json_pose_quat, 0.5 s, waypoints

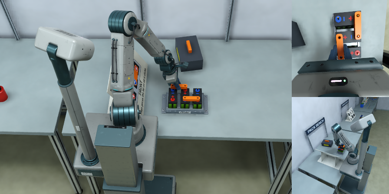R 389 -216 118, 1 -34 -94, -100 -4 0, 20. Base. Camera -894 -258 1660, 61 10 -79, 10 -99 -5
{"arm": {"position": [0.389, -0.216, 0.118], "rotation": [0.119, 0.710, -0.684, 0.123], "gripper": 0.020}, "base": [0.000, 0.000, 0.000]}

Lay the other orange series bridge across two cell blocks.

{"arm": {"position": [0.388, -0.216, 0.109], "gripper": 0.000}}
